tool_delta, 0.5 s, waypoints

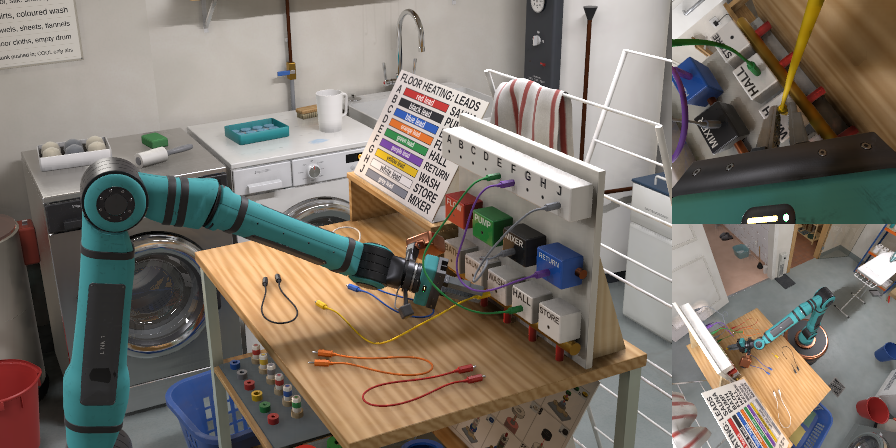R 256 850 1725, 96 25 -16, -17 91 39, 12. Camera 932, -2 37 93, 100 4 0

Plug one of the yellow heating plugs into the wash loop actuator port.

R498500498500501500488
